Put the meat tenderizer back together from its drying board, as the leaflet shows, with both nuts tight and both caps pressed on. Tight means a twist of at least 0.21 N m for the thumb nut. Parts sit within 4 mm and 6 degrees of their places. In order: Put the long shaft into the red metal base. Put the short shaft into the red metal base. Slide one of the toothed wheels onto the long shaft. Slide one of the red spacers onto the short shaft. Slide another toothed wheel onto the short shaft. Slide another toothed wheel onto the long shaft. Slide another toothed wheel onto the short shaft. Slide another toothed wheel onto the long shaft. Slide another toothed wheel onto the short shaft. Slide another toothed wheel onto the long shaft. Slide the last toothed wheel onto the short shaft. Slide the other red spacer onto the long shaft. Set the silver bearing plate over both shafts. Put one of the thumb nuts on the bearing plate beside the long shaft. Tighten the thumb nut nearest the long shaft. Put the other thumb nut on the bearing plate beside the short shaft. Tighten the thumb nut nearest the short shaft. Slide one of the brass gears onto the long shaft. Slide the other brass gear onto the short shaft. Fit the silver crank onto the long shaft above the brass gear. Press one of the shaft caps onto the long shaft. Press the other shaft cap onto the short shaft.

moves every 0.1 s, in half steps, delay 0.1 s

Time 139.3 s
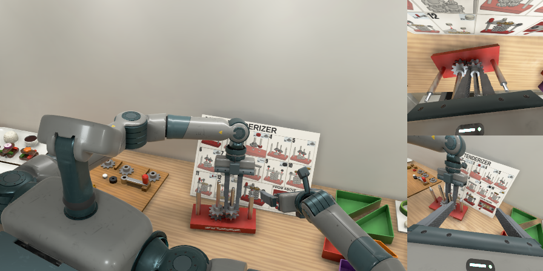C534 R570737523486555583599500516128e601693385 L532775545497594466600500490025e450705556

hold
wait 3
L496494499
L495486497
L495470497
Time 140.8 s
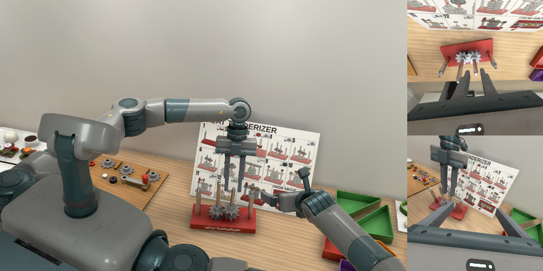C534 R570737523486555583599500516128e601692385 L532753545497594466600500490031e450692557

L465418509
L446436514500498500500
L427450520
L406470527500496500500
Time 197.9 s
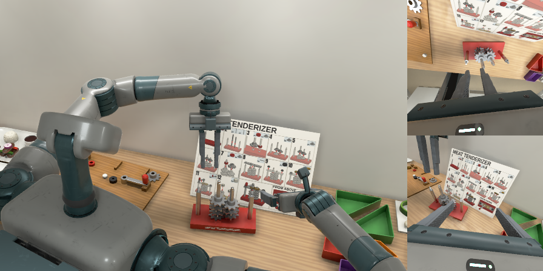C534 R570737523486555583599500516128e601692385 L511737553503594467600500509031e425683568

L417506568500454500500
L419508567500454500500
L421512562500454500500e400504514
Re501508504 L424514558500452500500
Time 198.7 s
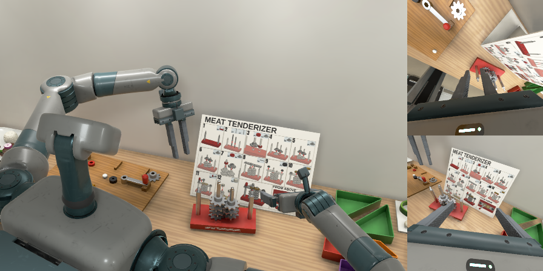C534 R570737523486555583599500516128e601693385 L489741572519594472583500556031e393685573

L462530527500454500500
L461532525500452500500
L461534525500452500500
L462536527500452500500
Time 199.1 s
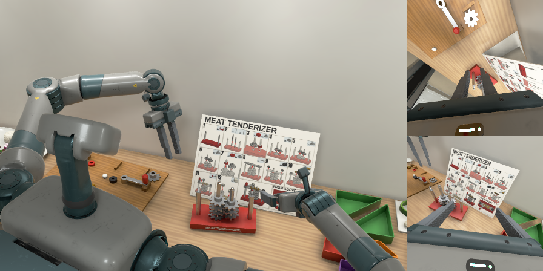C534 R570737523486555583599500516128e601693385 L483746577525594478566500575031e382687573

L458540530500456500500
L456544537500458500500
L452546546500460500500
L449550555500464500500e454518492
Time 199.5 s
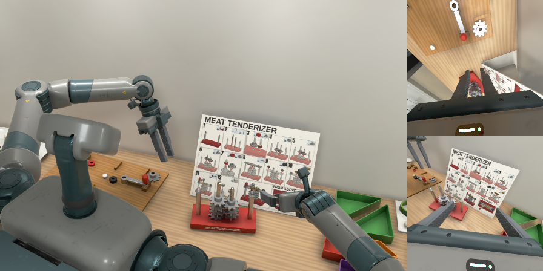C534 R570737523486555583599500516128e601693385 L477752581530594485545500589031e373689572

L447554564500468500500
L448556568499474498500
L451560563500480500500
L457562555502484499500
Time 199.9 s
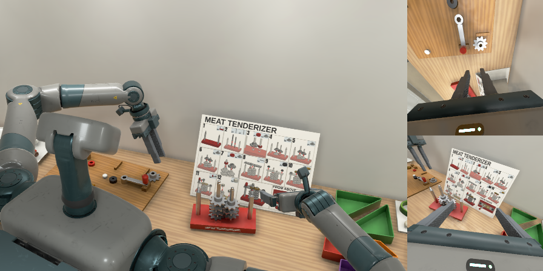C534 R570737523486555583599500516128e601693385 L469760591532594490528500596031e366693570

L471562545502488499500
L482562534502490499500
L489556522
L492550510
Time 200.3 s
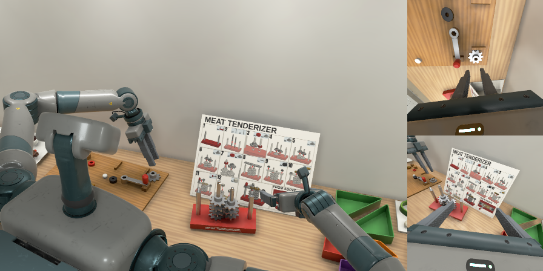C534 R570737523486555583599500516128e601693385 L464770599533594493521500598031e363698570

L494540502
L495532497
L498522499
L498516499
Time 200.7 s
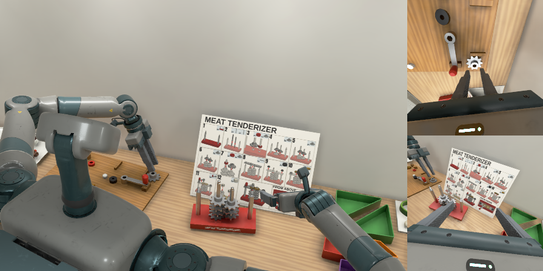C534 R570737523486555583599500516128e601693385 L463778600533594493520500598031e364701570

hold
hold
hold
hold
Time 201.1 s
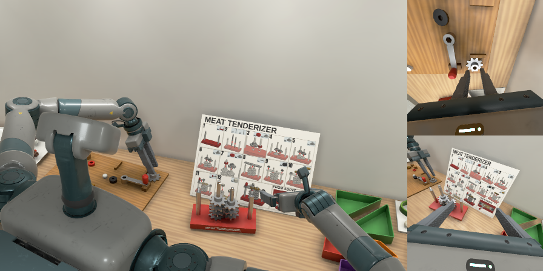C534 R570737523486555583599500516128e601693385 L463780600533594494520500598031e364702570

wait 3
L499498498
hold
hold
L499502498500500500509
L499506498
L498512499
L498516501
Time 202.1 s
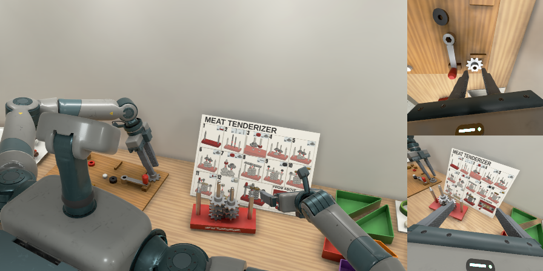C534 R570737523486555583599500516128e601693385 L463781600533594493520500598040e364702570

L496520501
L498524501
L498526501
L498524501
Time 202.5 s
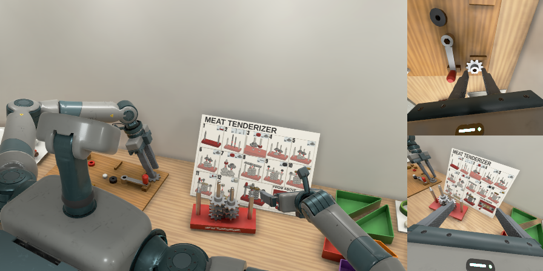C534 R570737523486555583599500516128e601693385 L463784600533594493520500598040e364704570

L498520499
L498514499
hold
hold
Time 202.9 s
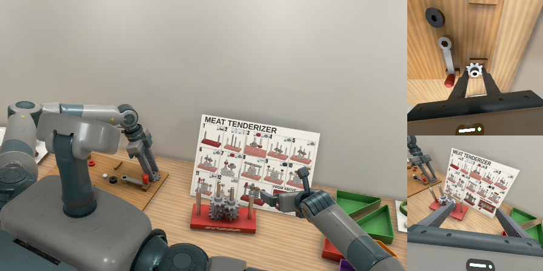C534 R570737523486555583599500516128e601693385 L463787601533594493520500598040e365706569

hold
L498500499500500500460
hold
hold
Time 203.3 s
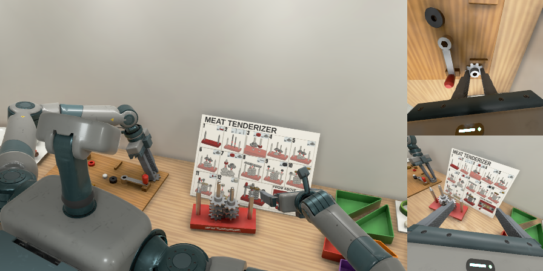C534 R570737523486555583599500516128e601693385 L463787601533594493520500598026e365706569

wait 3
L498498499
L498494499
L499486498e505488503
L499476498
L499462498
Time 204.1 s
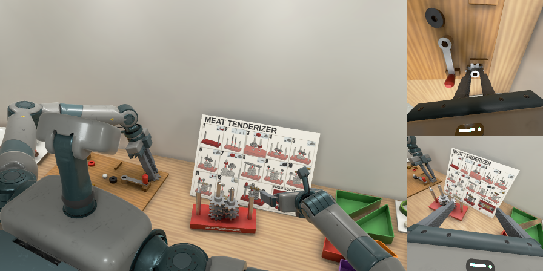C534 R570737523486555583599500516128e601693385 L463787601533594493520500598025e365706569

L499450498
L499436498
L498424499
L499414496500502500500
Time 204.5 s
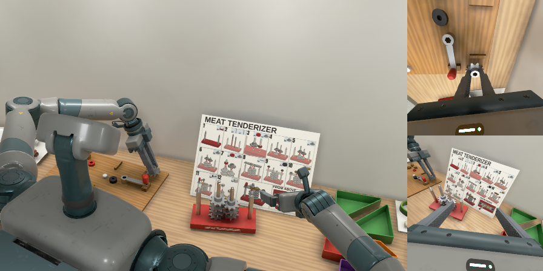C534 R570737523486555583599500516128e601693385 L463779601533594494520500598025e364702570

L504408491
L513410478500506500500
L522412465500510500500
L534418449498516501500
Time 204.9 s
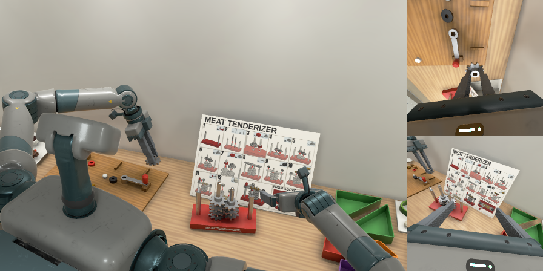C534 R570737523486555583599500516128e601693385 L464766599533594493521500598025e363696570

L543422437498522501500e535462507
L555428427498526501500
L560432424500532500500
L565440425500536500500
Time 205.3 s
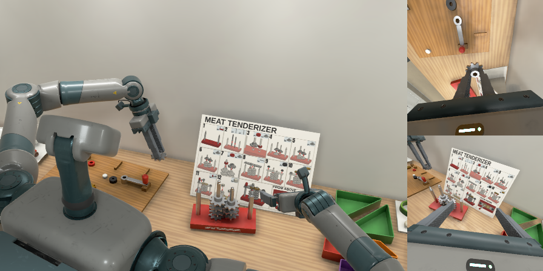C534 R570737523486555583599500516128e601694385 L471754590532594489532500595025e367690571

L565446433500540500500
L559452443500542500500
L554456453500544500500
L547460460499544498500
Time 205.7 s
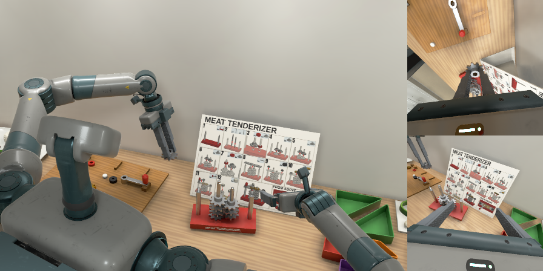C534 R570737523486555583599500516128e601694385 L481746580529594483551500586025e377687572

L546462463499546498500
L545460467499548498500
L545460467500548500500e581480501
L546460469500548500500
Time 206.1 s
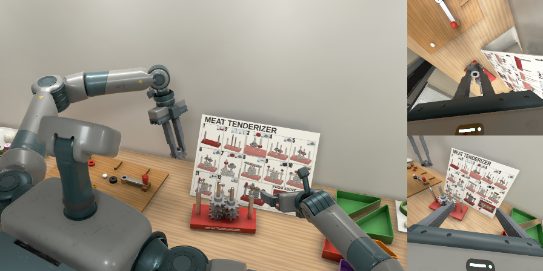C534 R570737523486555583599500516128e601694385 L489740574524594476571500570025e388685573

L545466467500548500500
L547472467500548500500
L550476464500548500500
L559480459500548500500
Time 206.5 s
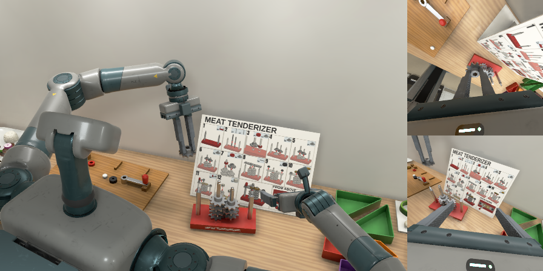C534 R570737523486555583599500516128e601692385 L496735569517594470587500549025e400682573

L568486453502548499500
L575492447502546499500
L580496443502546499500
L582498441500546500500
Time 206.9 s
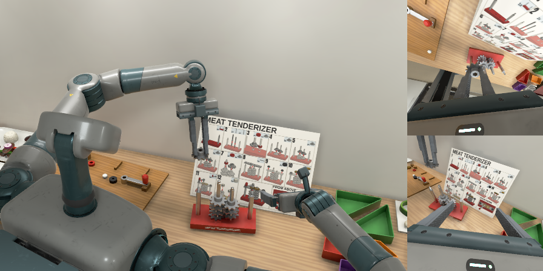C534 R570737523486555583599500516128e601692385 L507733562508594467597500525025e416681570

L581498439499548498500
L579498438499548498500
L575500439502546499500
L566504445502540499500
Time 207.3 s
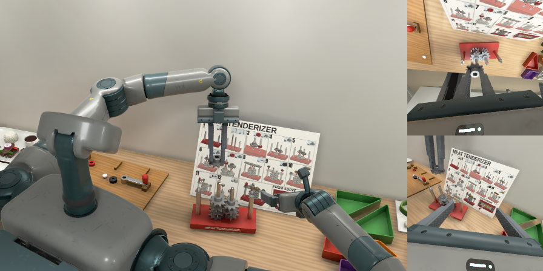C534 R570737523486555583599500516128e601692385 L520733553500594466600500499025e435681564

L556512454502534499500
L543520466500526500500
L531530475499520498500
L519538485
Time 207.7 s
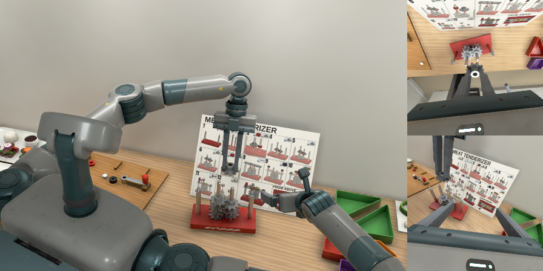C534 R570737523486555583599500516128e601692385 L529735546493594467598501481025e449681556

L510546491499508498500
L503548495
L499546496
L497538497
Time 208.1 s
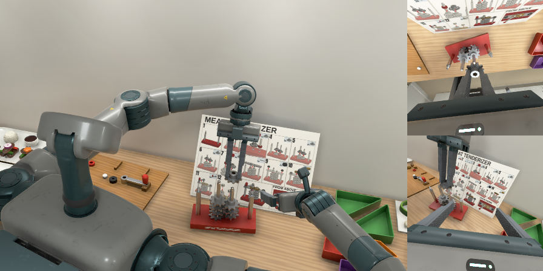C534 R570737523486555583599500516128e601692385 L531742545492594467597500477025e453685554

L497532497
L498522499
L498514499
hold
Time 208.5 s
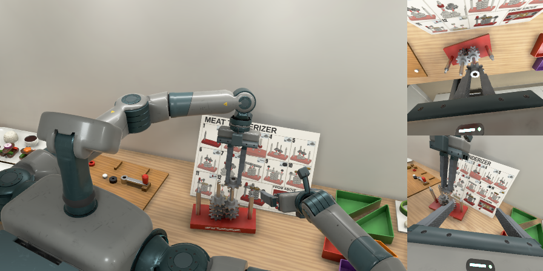C534 R570737523486555583599500516128e601692385 L532747545492594467597500476025e453689554

hold
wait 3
L496498499
L494498500
hold
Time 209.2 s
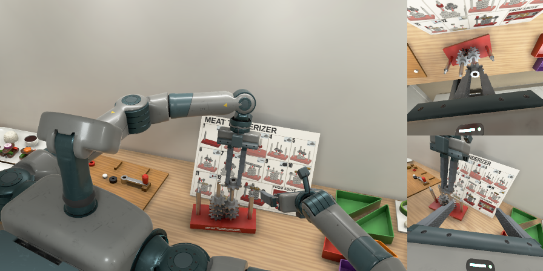C534 R570737523486555583599500516128e601692385 L532748545492594467597500476025e453689554

hold
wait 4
L495500497
L495504497
L496506499
